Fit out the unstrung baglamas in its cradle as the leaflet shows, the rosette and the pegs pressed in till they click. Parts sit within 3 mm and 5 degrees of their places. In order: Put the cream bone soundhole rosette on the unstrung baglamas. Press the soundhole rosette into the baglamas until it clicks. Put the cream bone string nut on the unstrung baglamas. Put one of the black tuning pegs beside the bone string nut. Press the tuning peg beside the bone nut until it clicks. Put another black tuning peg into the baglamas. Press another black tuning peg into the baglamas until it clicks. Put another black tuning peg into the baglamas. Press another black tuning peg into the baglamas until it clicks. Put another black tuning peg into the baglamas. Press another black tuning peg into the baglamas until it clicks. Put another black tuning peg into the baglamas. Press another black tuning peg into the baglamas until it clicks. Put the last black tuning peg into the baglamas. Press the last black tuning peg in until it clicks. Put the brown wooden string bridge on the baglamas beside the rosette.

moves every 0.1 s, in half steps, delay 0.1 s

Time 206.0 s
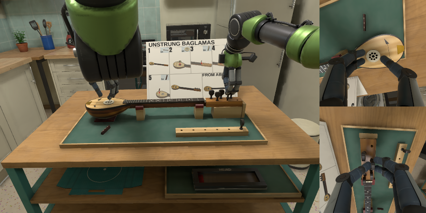C526 R561571426500600493512493401004t500489644i512511646m488509646e589516329 L445571427500600500407500538034t500526645i512475646m488475647e480515336

R500490498502502500500i500501500m500501500
R500482500504506501500
R498474500508512499500
R498474500510518500500
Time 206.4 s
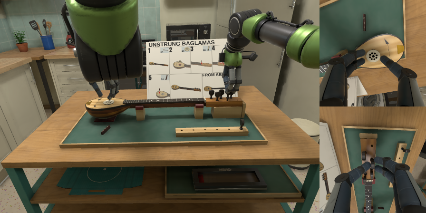C526 R561570426500600494510494401007t500487644i512512646m488511646e589516329 L445571427500600500407500538034t500526645i512475646m488475647e480515336

R498476498510520500500
R500482498508518499500i500501500m500502500
Rt500498501i500502501m500503501
Rm500503501
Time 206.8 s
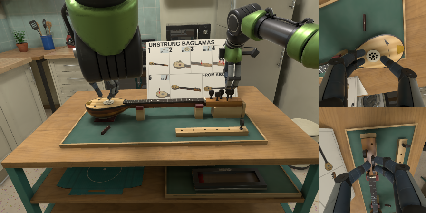C526 R561566427500600500499500400007t500487644i512512646m488511646e588517327 L445571427500600500407500538034t500526645i512475646m488475647e480515336

Ri500502501
Rt500498501
Rm500501500
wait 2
Rt500505500i500495500m500495500
hold
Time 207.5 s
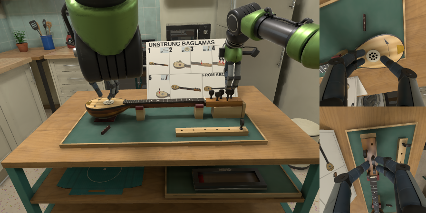C526 R561566427500600500498500400012t500484645i512514647m488514646e588517327 L445571427500600500407500538034t500526645i512475646m488475647e480515336

Rt500505500i500494500
Rt500505500i500494500m500495500
Rt500505500i500494500m500495500
Rt500505500m500495500
